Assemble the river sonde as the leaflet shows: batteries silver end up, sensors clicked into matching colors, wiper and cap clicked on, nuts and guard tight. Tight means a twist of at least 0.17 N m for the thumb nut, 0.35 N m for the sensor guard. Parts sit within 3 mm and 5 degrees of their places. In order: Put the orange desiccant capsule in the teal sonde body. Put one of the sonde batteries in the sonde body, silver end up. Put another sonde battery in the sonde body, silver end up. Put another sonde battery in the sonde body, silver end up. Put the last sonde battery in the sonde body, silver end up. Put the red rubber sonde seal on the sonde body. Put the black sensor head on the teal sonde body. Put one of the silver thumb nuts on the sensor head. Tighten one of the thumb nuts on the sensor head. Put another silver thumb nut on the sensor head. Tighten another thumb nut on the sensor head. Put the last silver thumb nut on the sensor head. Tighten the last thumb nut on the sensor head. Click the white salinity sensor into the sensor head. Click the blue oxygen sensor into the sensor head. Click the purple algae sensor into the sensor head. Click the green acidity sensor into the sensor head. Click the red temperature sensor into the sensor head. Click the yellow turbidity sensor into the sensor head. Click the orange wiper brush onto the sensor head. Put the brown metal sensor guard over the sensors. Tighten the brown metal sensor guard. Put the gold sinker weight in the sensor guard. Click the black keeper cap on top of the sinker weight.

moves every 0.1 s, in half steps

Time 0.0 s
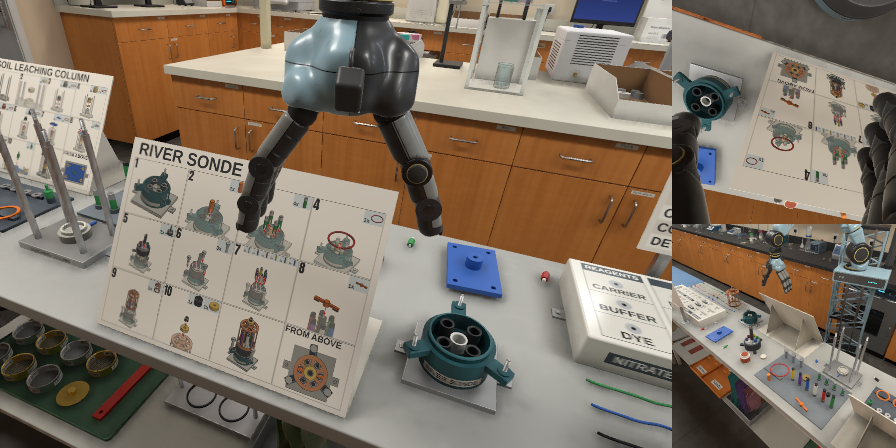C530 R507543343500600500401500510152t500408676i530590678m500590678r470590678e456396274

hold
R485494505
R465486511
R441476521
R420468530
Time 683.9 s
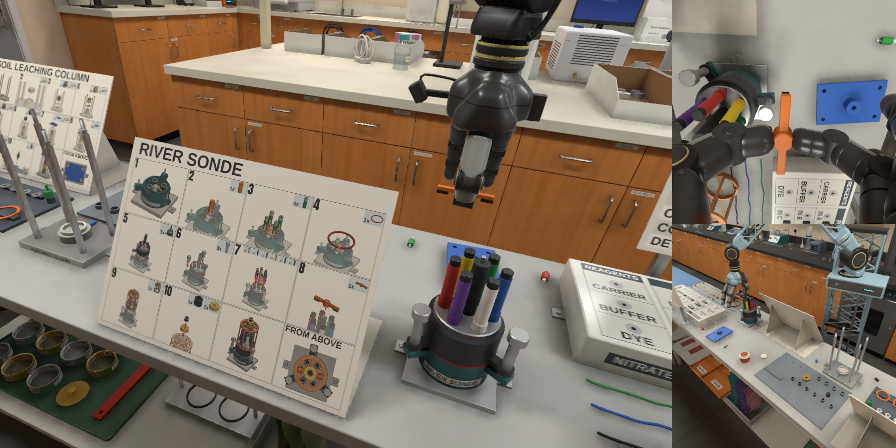C530 R553557382500600500536500593012t500480657i530595676m500516659r470595676e475417333

R517498442498498499500
R509496443
R502498442
R499498445
R494500448500500500500
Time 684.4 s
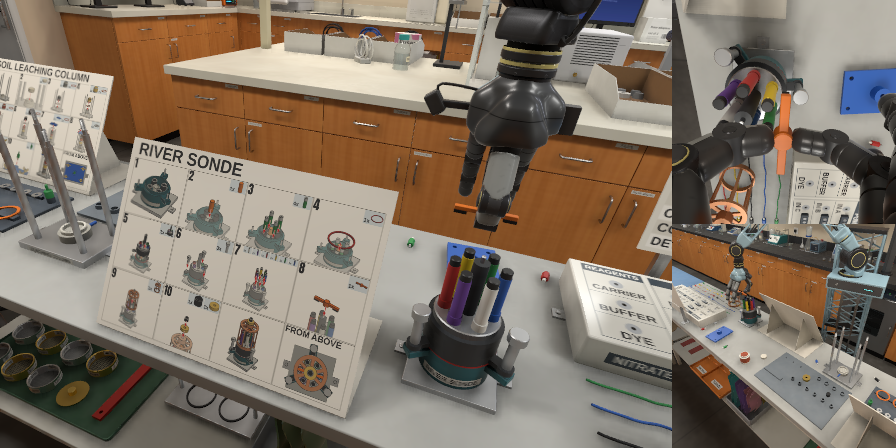C530 R556556366501600499535500594012t500480657i530594677m500516659r470594676e475414326

R492498451
R492500451
R495506459
R496512472
R497518486
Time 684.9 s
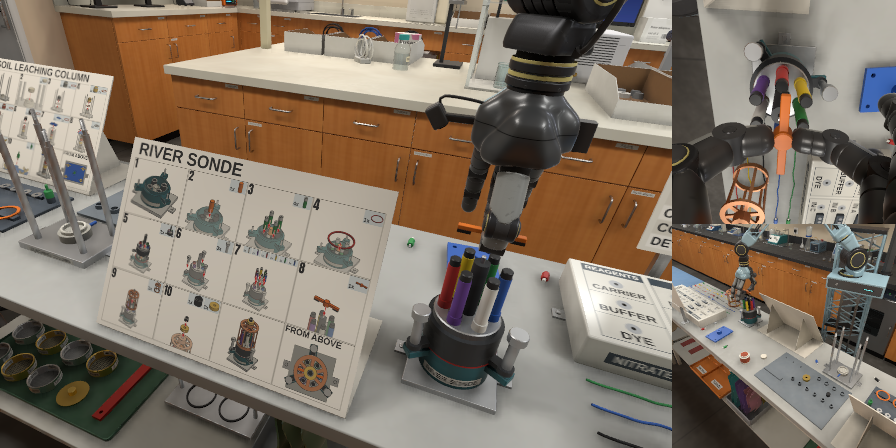C530 R554558356501600500535500594012t500480657i530594677m500516659r470594676e475411321

R500518496
R500516500
R500510500
hold
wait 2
R500502500
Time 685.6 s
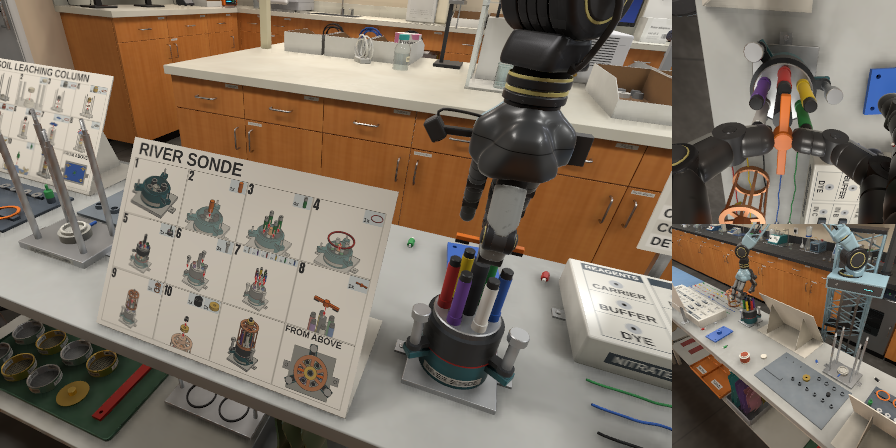C530 R554561355501600499535500594012t500480657i530594677m500516659r470594676e476412321

R498506499
R498508499
R498508499500498500500
R498508499
R498508499
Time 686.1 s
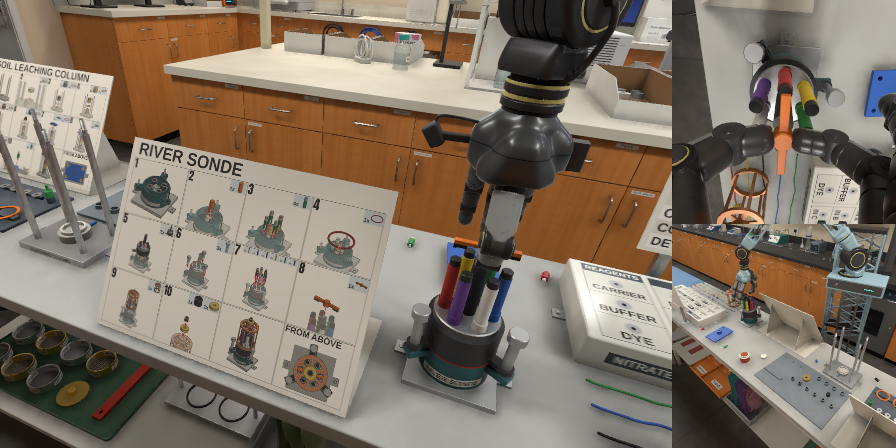C530 R554562355501600499534500594012t500480657i530594677m500516659r470594676e477413322

R500506500
R500506500
R500506500
R498506499
R498506499
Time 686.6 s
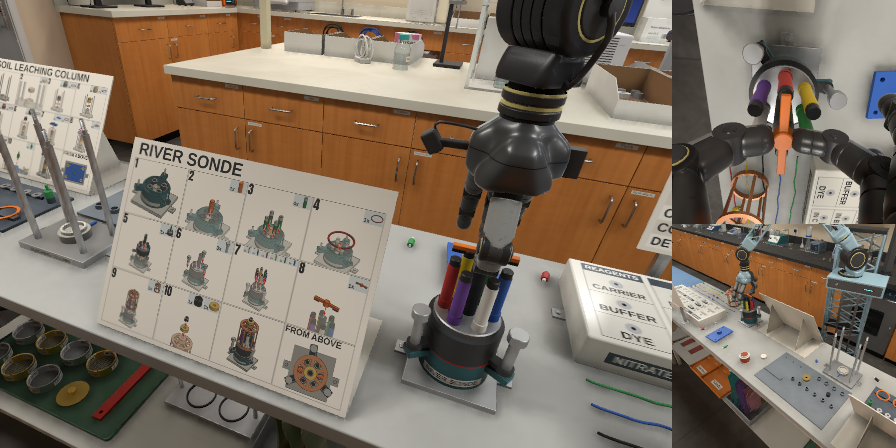C530 R554564355500600499534500594012t500480657i530594677m500516659r470594676e478414322

R500506500
R500506500
R500506500
R498506499
R500506500
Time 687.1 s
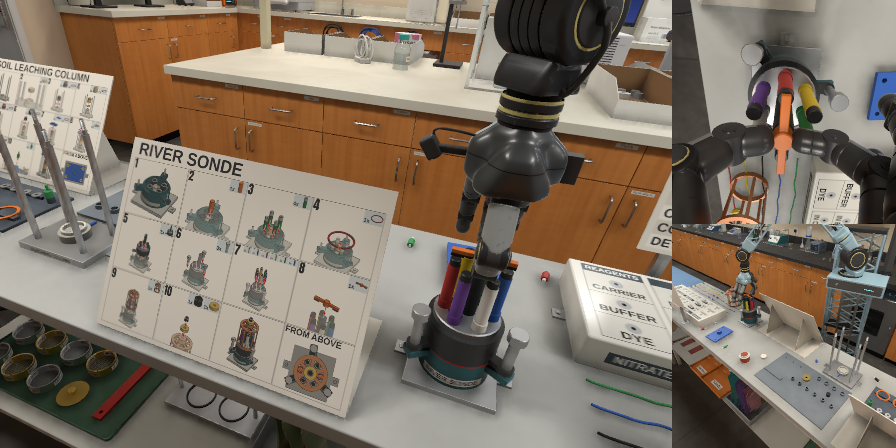C530 R554566355501600499534500594012t500480657i530594677m500516659r470594676e479415322

R500506500
hold
Rt500505498m500491497
R500500500
R498500499m500491497
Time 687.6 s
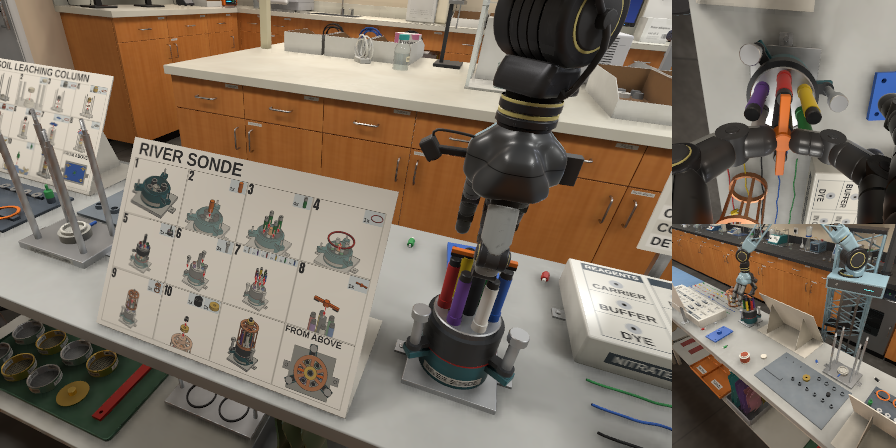C530 R554566356501600500534500594007t500483656i530594677m500513658r470594676e479415322

Rt500505498m500490496
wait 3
R499502497
hold
R499504497
hold
hold
R499506497
hold
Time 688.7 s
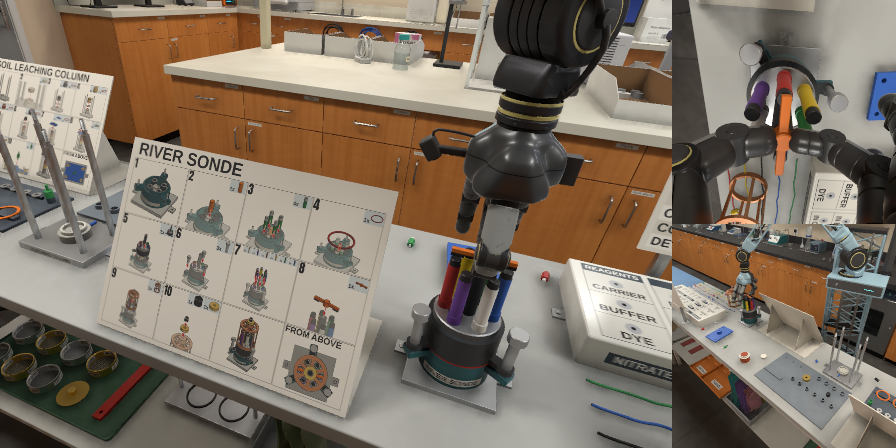C530 R554566356501600500534500594007t500483656i530594677m500513658r470594676e479415322

R498508499
Rt500506499
R497506501
hold
hold
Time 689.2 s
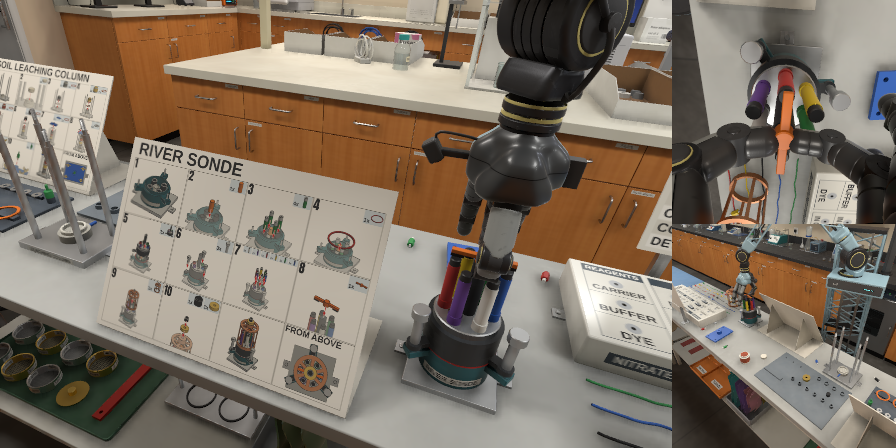C530 R554567355500600500534500594005t500484655i530594677m500513658r470594676e479415322

R495506502500500500500
hold
R495504502
R495498502
R495492502
hold
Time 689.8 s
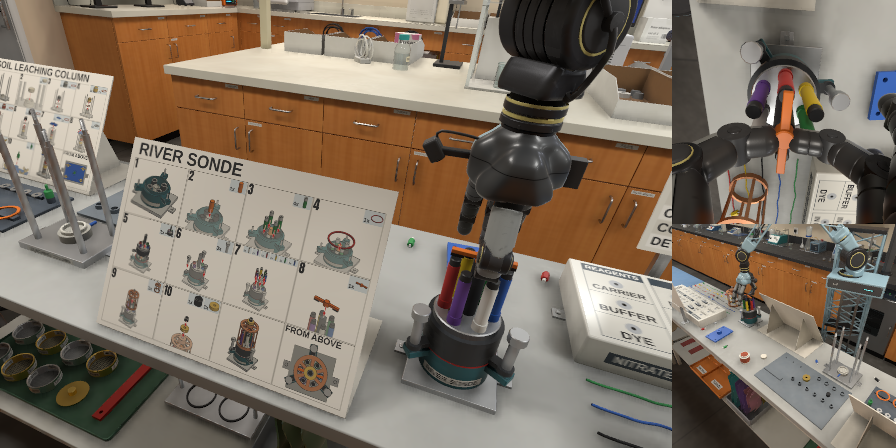C530 R554567355500600500534500594005t500484656i530594677m500513658r470594676e479415322

R494494504
Rm500489495
hold
hold
R498498499t500506497
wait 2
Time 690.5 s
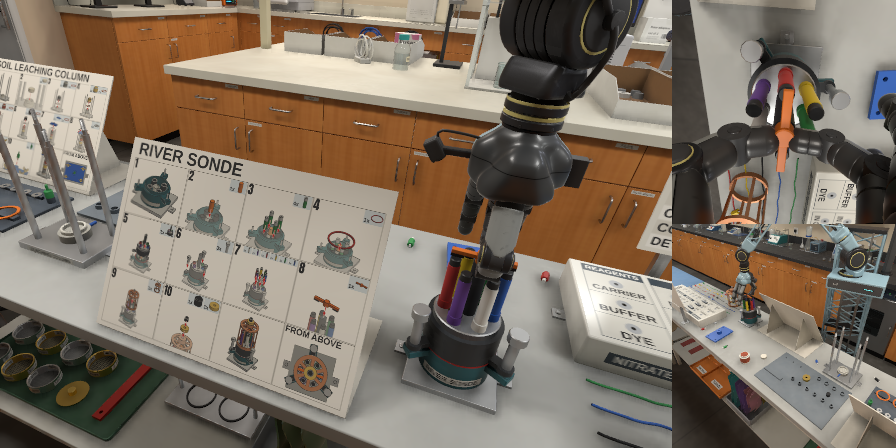C530 R555567355500600500534500594005t500484656i530594677m500513659r470594676e479415322

hold
R498498499
hold
hold
Rt500505498
hold
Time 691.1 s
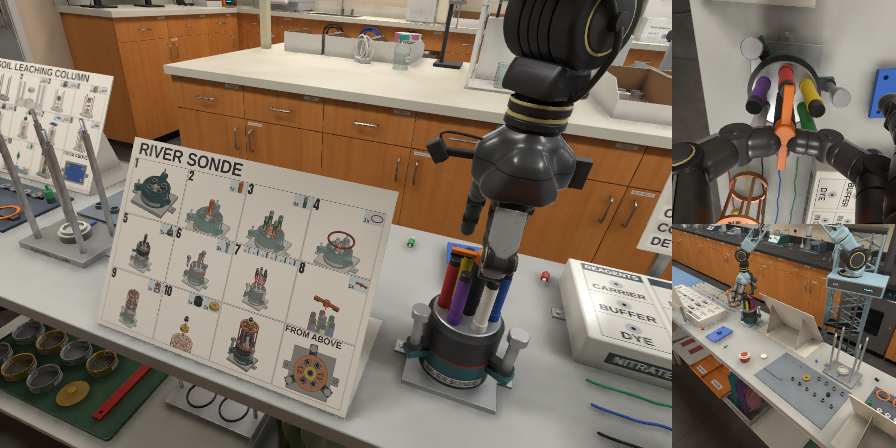C530 R555567354500600500534500594002t500486656i530594677m500511658r470594676e480415321

Rm500490496
R492498503
hold
R488496504t500502500i500509496m500496499r500509496
R484494506t500499501i500515492m500502501r500514493
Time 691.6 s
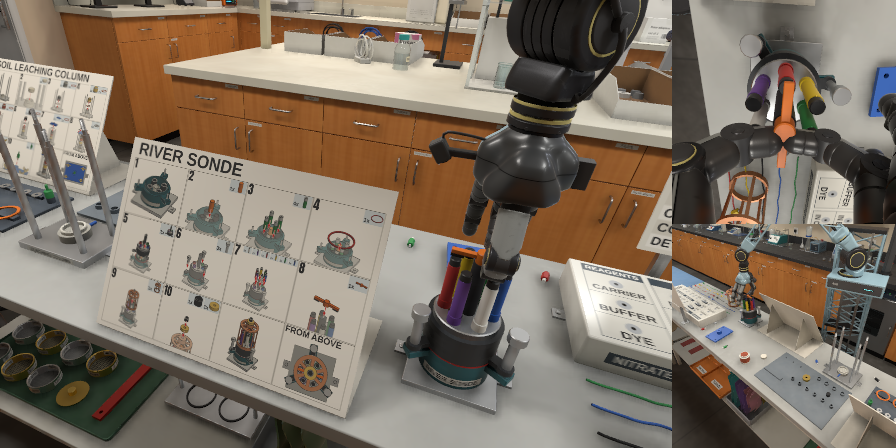C530 R556567354500600500534500594000t500487656i530596676m500509658r470596675e480415321

R482494508t500496501i500517490m500505501r500517490
Rt500494501i500515491m500506501r500514491
Rt500494501i500511493m500506500r500511493
Rt500494500i500507494m500506499r500508494
Rt500490502i500505495m500509500r500507495
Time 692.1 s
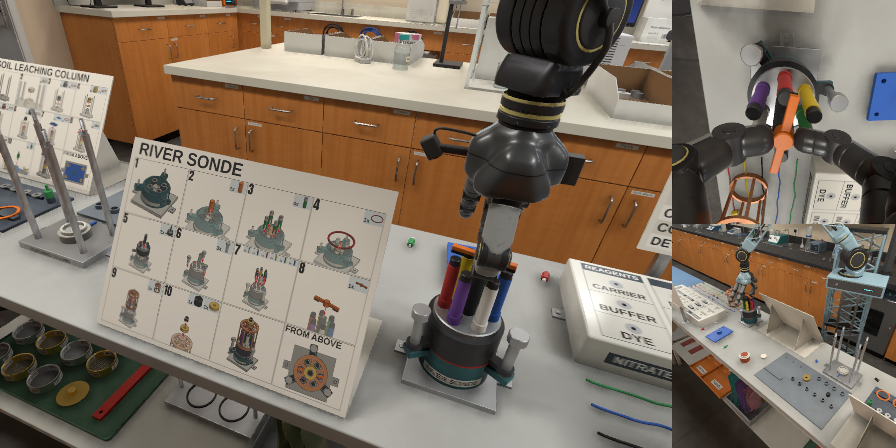C530 R554566355500600500534500594016t500479657i530618663m500519659r470617663e479415322

Rt500491501i500505496r500506495
Rt500495500i500505496r500504496
Ri500505496r500502498
Ri500505496r500502498
hold
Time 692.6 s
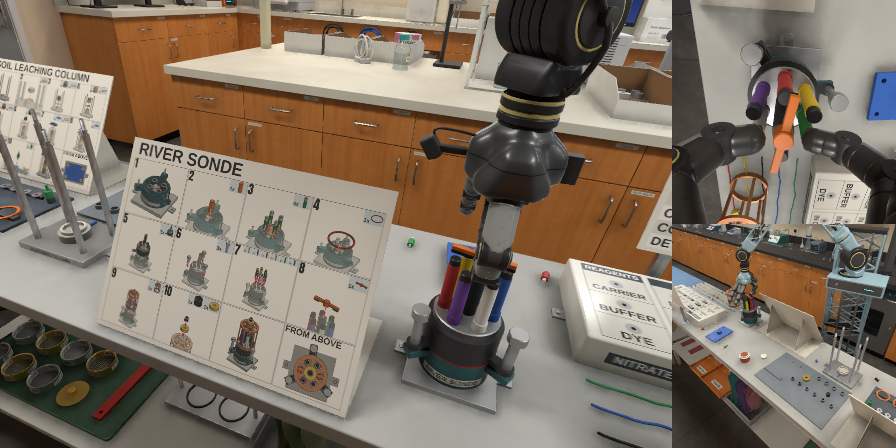C530 R554566355500600500534500594031t500472658i530622660m500526660r470624657e479415322

Rt500501500i500503497
Ri500503497
hold
Ri500504496
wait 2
R498494499500502500500
R498488499500504500500
R500482500500506500500
R500478500500510500500
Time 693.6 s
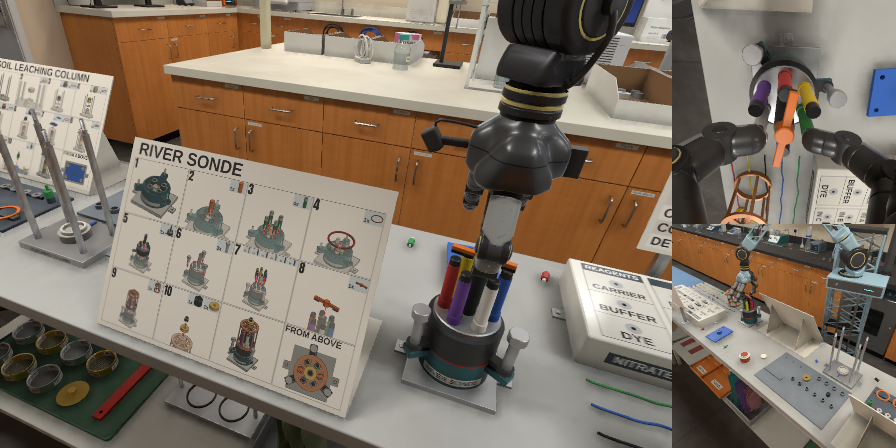C530 R554564355500600500536500593030t500472657i530622659m500526660r470624657e478414322

R500476500500514500500
R498476499500516500500
R499482497500516500500
R501488498500512500500
R500494500
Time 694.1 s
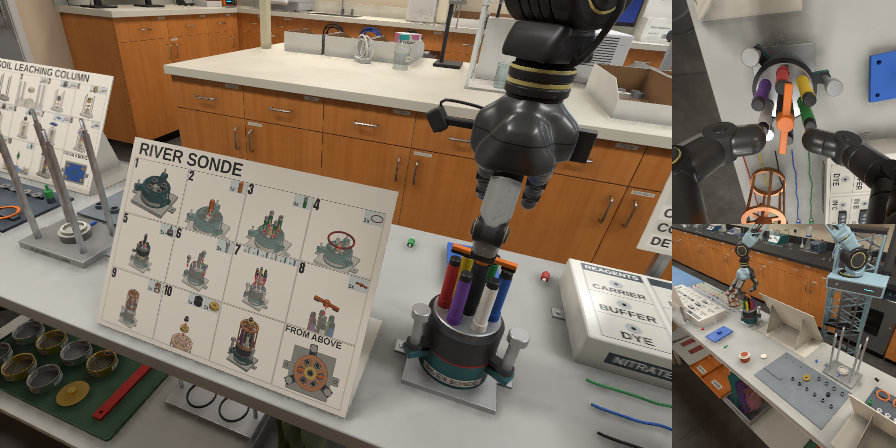C530 R554559355500600500548500588030t500472657i530622659m500526660r470624657e475411322

hold
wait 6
Rt500497503m500502502
Rt500485514m500516513
Rt500461521m500539520
Rt500449516m500549515
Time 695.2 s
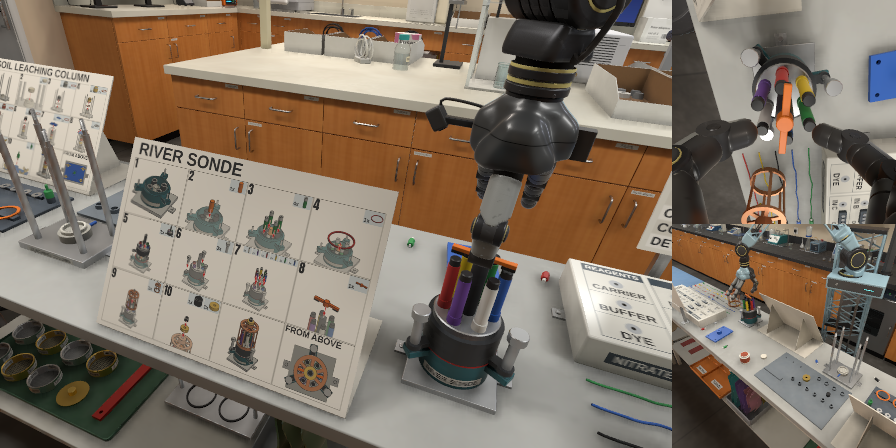C530 R554559355500600500548500588049t500464667i530622659m500536670r470624657e474411322

Rt500452505m500541505
Rt500471498m500526498
Rt500485496m500514497
hold
Rt500497499
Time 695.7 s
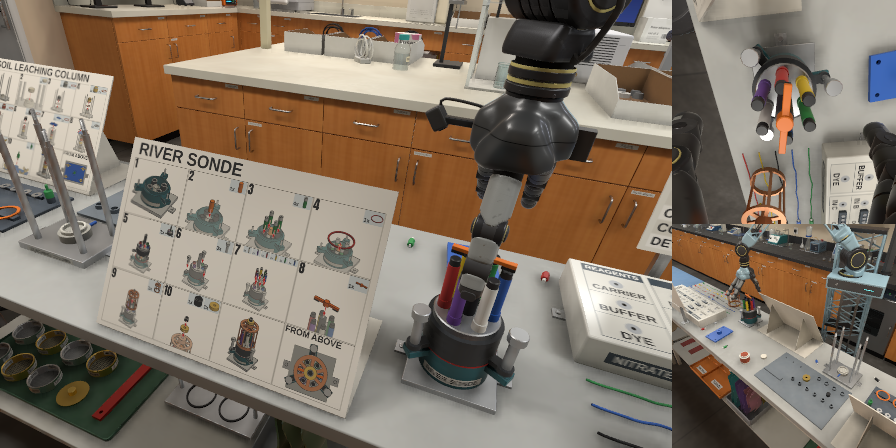C530 R554559355500600500548500588152t500409676i530622659m500590678r470624657e474411322

Rt500502500i500503497m500496500
Rt500506500m500492500
Rt500509500m500490500
Rt500510500i500503497m500490500
Rt500510500m500490500
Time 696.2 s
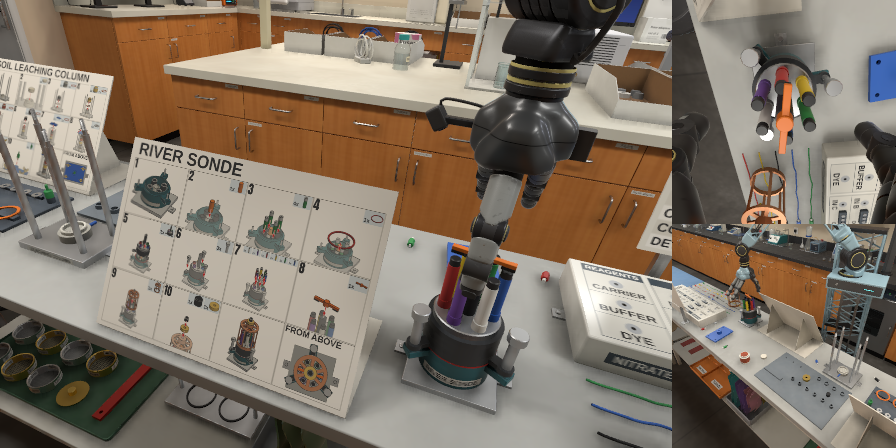C530 R554559355500600500548500588138t500417676i530621660m500578678r470624657e474411322

Rt500508500m500490500
Rt500507499m500490500
Rt500506499m500489500
Rt500507499m500489500
Rt500508500m500489500
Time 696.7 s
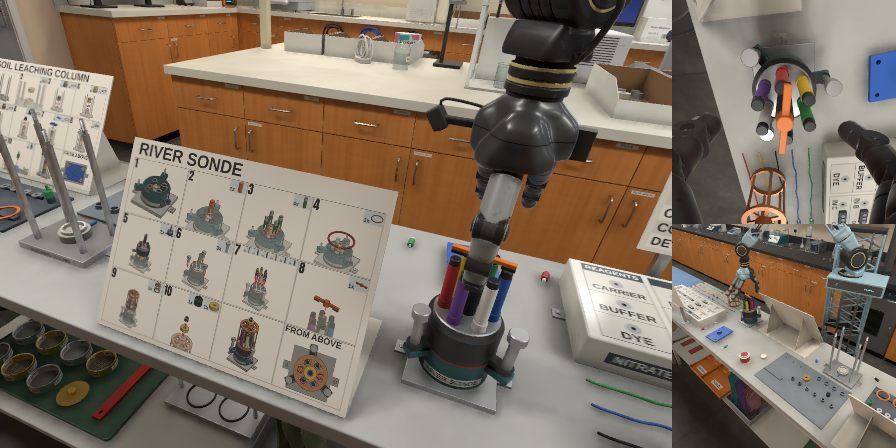C530 R554559355500600500548500588110t500429676i530621661m500562678r470624657e474411322

Rt500508500m500489500
Rt500509500m500489500
Rt500509500m500489500
Rt500509500m500488500
Rt500509500m500488500
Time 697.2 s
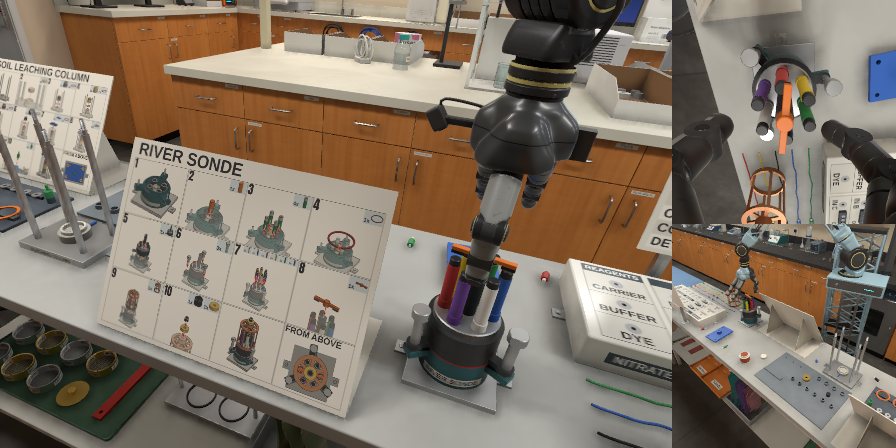C530 R554559355500600500548500588081t500440676i530621661m500545678r470624657e474411322

Rt500509500m500488500
Rt500509500m500489500
Rt500510500m500489500
Rt500511500m500495500
Rt500512500m500495500
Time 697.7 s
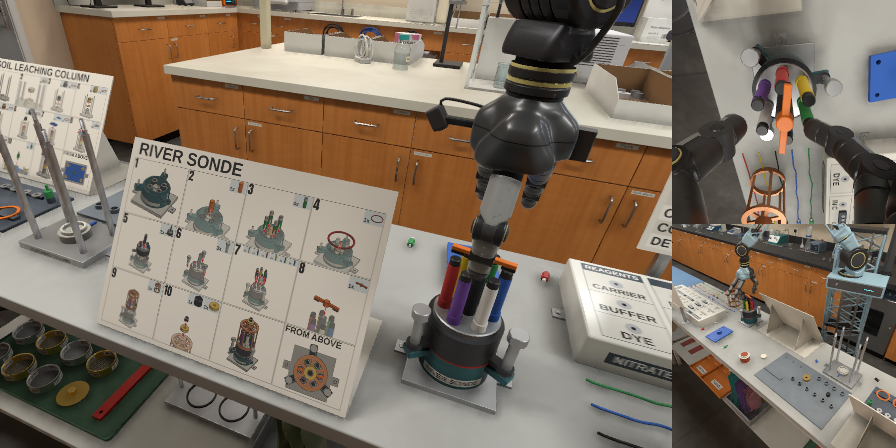C530 R554559355500600500548500588052t500454676i530621661m500529678r470624657e474411322

Rt500512500m500496500
Rt500512500
Rt500512500
Rt500502499m500495499r500500501
Rt500504498i500501499m500490497r500496504
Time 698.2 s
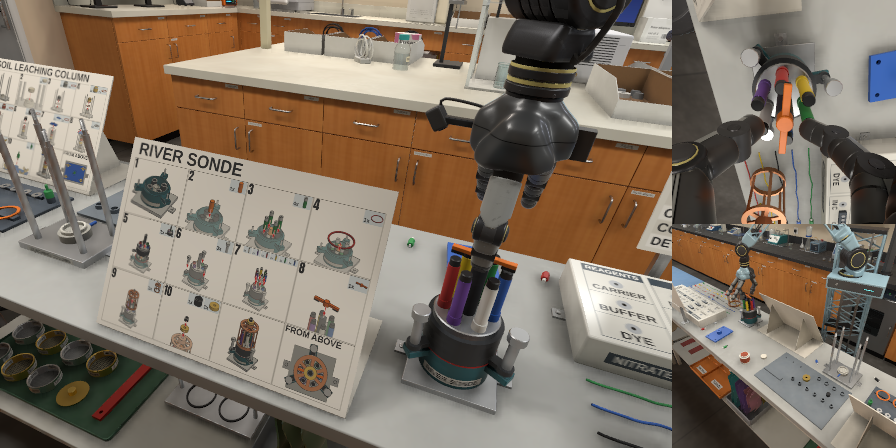C530 R554559355500600500548500588031t500469676i530621661m500524678r470625657e474411322

Rt500503500i500504496m500501500r500500501
Rt500503500i500504496m500499500
Rt500506499i500502498m500494498r500498502
Rt500501501i500505495m500503501r500501499
R499502502t500501500i500503497
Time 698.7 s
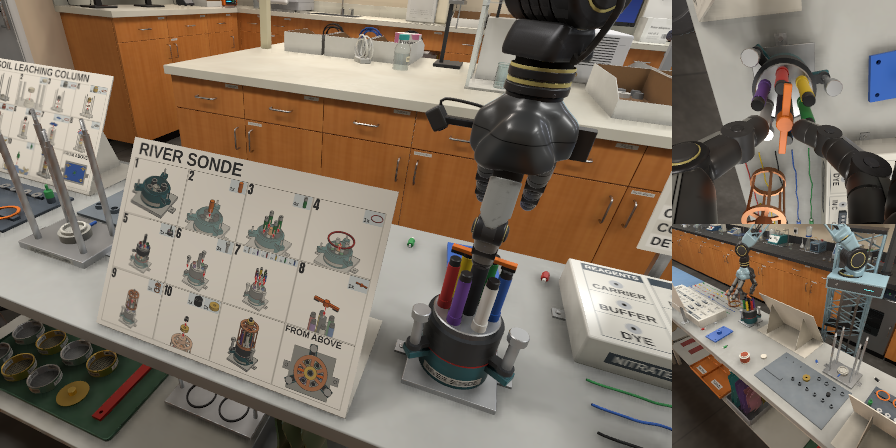C530 R554559355500600500548500588021t500474675i530619662m500518676r470622659e474411322

R499506502t500500501i500503497
R500510500
R500510500i500503497
R500510500i500504496
R498510499i500505496
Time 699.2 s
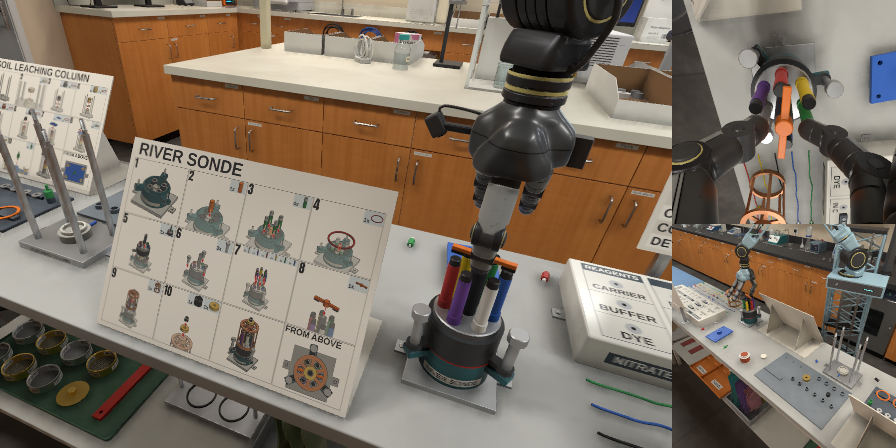C530 R554561355500600500548500588027t500474676i530616665m500524678r470623659e475412323

R498508499i500506495
Ri500506495
R500500500i500505496
Ri500505496
Rt500499500i500504496
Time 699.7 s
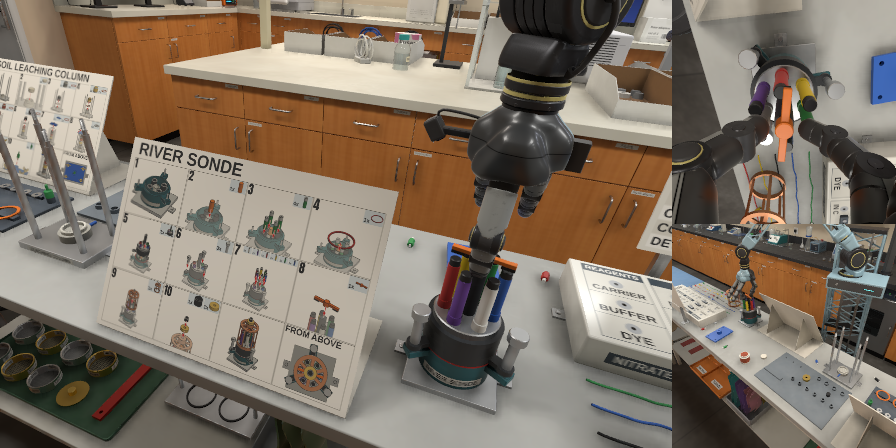C530 R554562355500600500548500588027t500474676i530622659m500524678r470623659e476412323

hold
Ri500503497
Ri500505496
Rt500501500i500504496m500498500
Rt500505500m500495500
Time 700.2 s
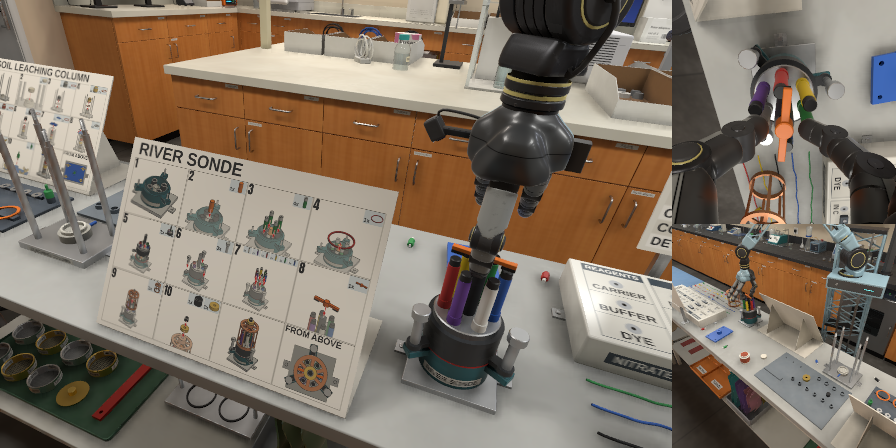C530 R554562355500600500548500588027t500473676i530623658m500524678r470623659e476412323

Ri500501499m500495500
Rt500505500m500495500
Rt500505500m500495500
Rt500505500m500495500
Rt500501500m500499500
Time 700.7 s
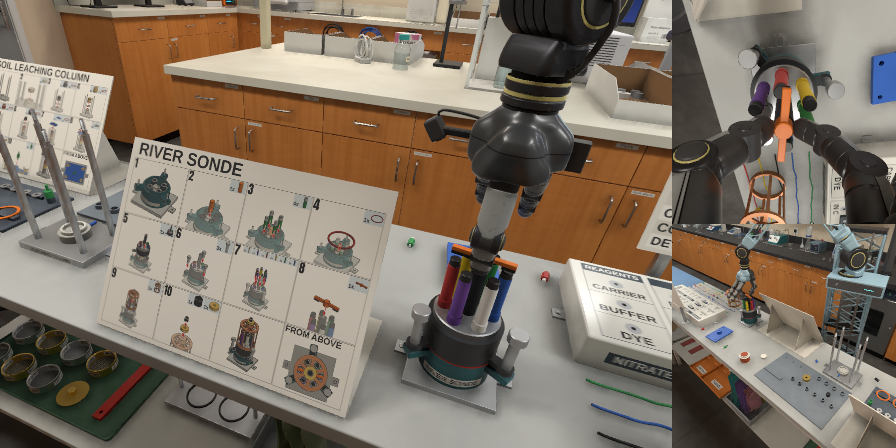C530 R554562355500600500548500588016t500479676i530625656m500518679r470623659e476412323

Rt500504498i500498502m500493497r500501499
Rt500508496i500493506m500486494r500497502
Rt500511495i500493506m500482492r500493506
Ri500492506r500492507
Ri500492506m500482493r500494505
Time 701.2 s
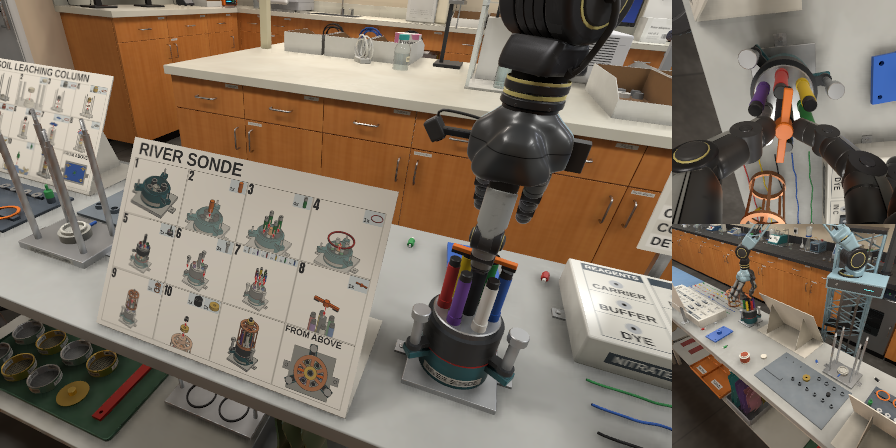C530 R554562355500600500548500588012t500481675i530618663m500517678r470615665e476412323

Ri500492506r500494504
Ri500492505
Ri500492505
Ri500492505r500501499
Ri500492505
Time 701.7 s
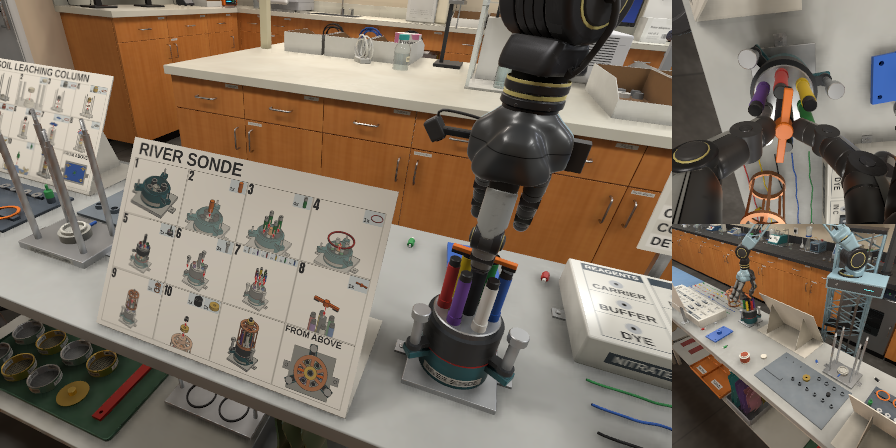C530 R554562355500600500548500588012t500481675i530604672m500516678r470604673e476412323

R500498500i500493504
R500496500500496500500
R500496500500490500500
R500496500500486500500
R500496500500486500500i500498501
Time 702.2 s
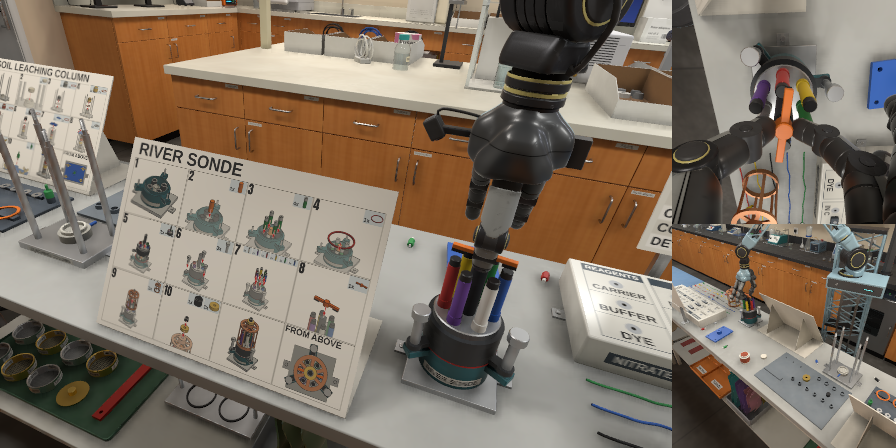C530 R554561355500600500541500591012t500481675i530599675m500516678r470602674e476412322

R500496500500486500500
R500498500500486500500
R500500500500486500500
R497502501500488500500
R497504501500492500500
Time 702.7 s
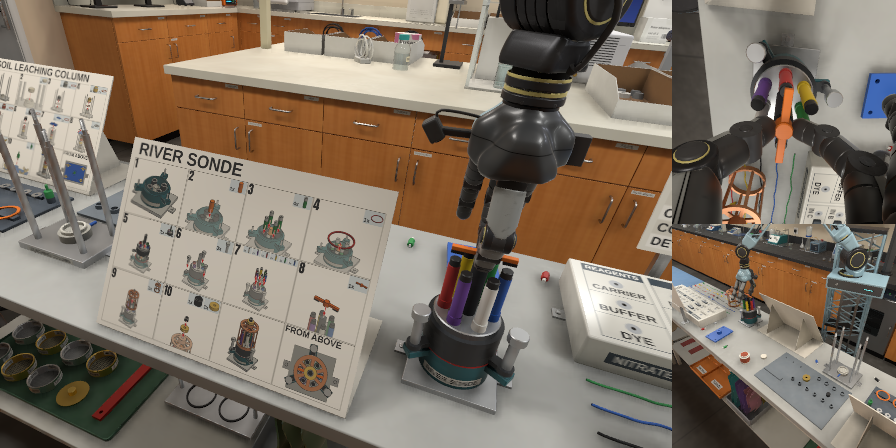C530 R554561355500600500531500595012t500481675i530597676m500516678r470602674e476412320

R500504500
R500506500
hold
R500502500
hold
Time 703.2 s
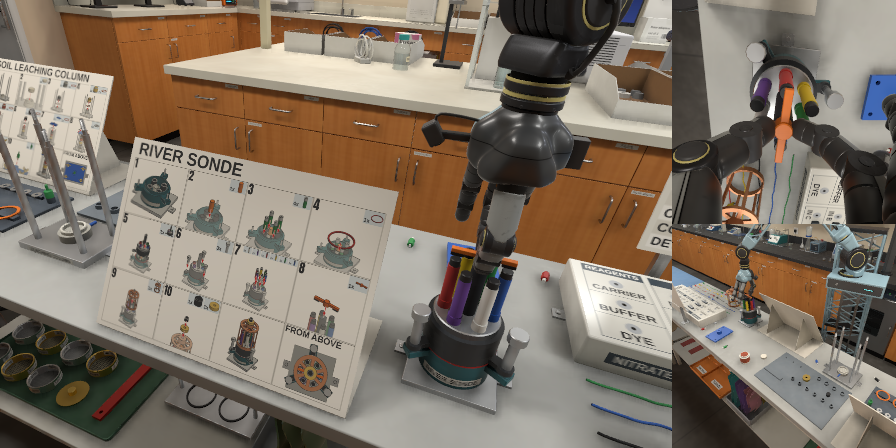C530 R554562355500600500530500595012t500481675i530597676m500516678r470602674e477412321

hold
hold
R498502499500496500500
R500502500500494500500
R500504500
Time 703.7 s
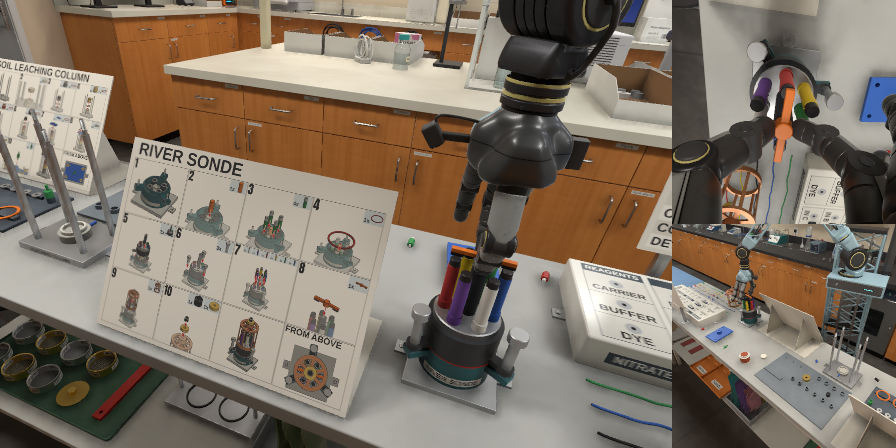C530 R554562355500600500528500596012t500481675i530597676m500516678r470602674e477413320

hold
R498504499
R498506499t500510497
R501508498m500487495
R501508498
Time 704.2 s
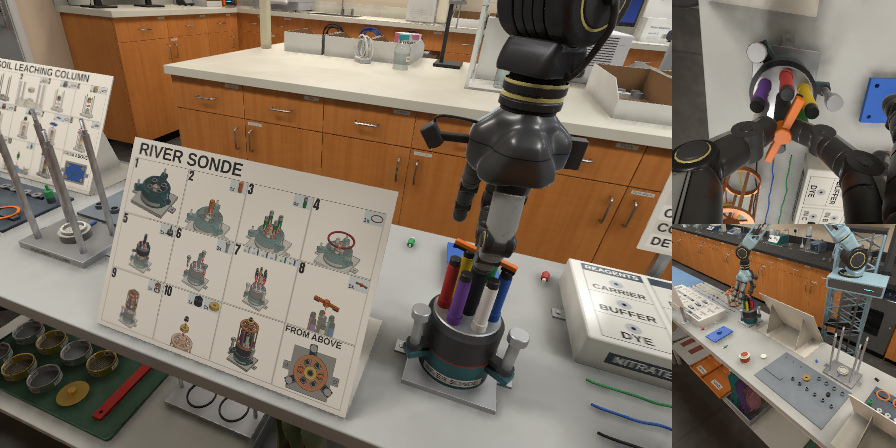C530 R553562355501600500527500596006t500483675i530597676m500512676r470602674e477413320

R501510498
R500512500
hold
hold
R500508500
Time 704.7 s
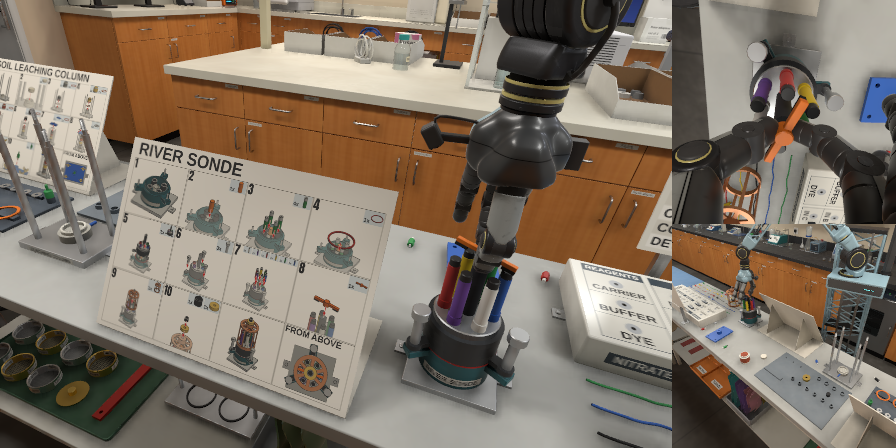C530 R553562355501600500527500596006t500484674i530597676m500513676r470602674e477413320

R500504500
R500502500
R500500500
hold
Rm500486494
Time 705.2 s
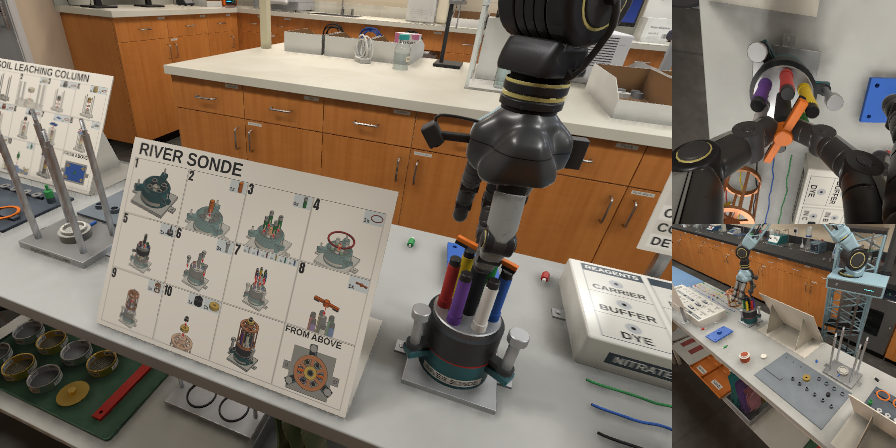C530 R553562355500600500527500596006t500483675i530597676m500513677r470602674e477412320

Rm500485494
Rt500509497
hold
Rt500510496
Rt500505498i500507496m500494497
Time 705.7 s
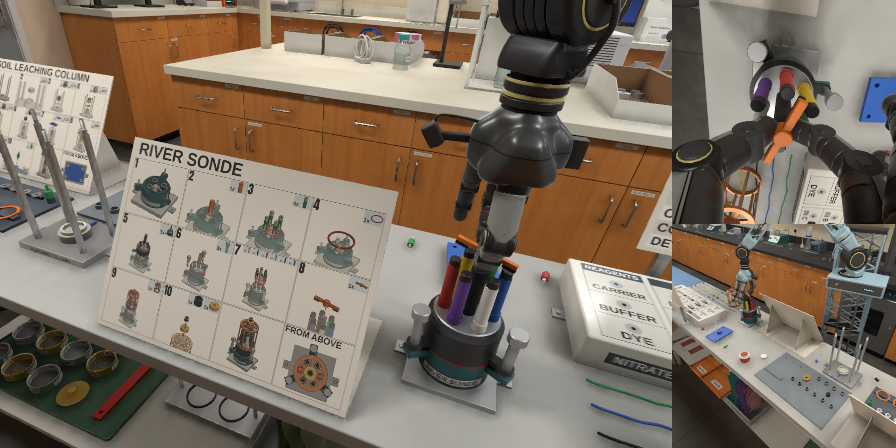C530 R553562355500600500527500596006t500483675i530597676m500512677r470602674e477412320

R500500500t500499500i500513492m500502501r500508495
Rt500497501i500516490m500504501r500514490
Rt500496500i500514491m500506501r500512491
Rt500495500i500510493m500506500r500506495
Rt500494500i500508494m500506500r500513490
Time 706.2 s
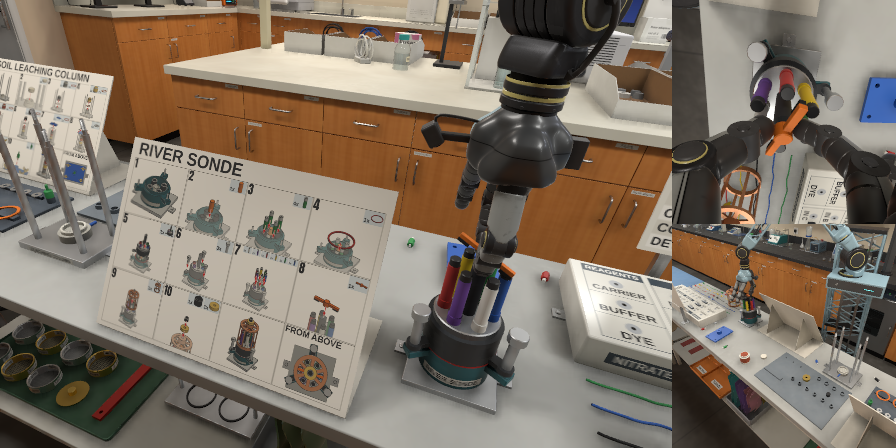C530 R553562355500600500527500596018t500478675i530617663m500519677r470610669e477413320

Rt500496500i500507495
Ri500505495r500511491
Ri500503497m500502500
Ri500503497r500504496
Ri500503497
R500500500499500502500
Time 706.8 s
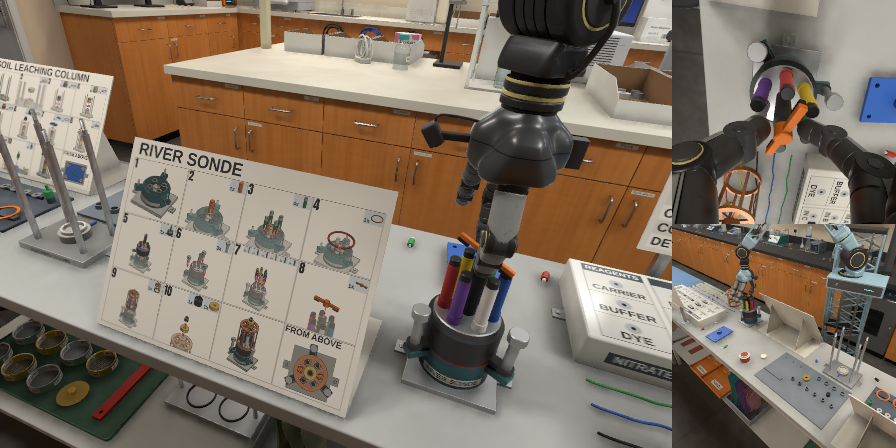C530 R553562355500600500527500596025t500475675i530621661m500523678r470620661e477412320

R502498501500502506500i500503497r500503497
R504498500501506513500i500503497
R507498499501510518500i500503497r500503497
R505498498500510522500i500503497r500503497
R504498500500510522500i500503497r500506494
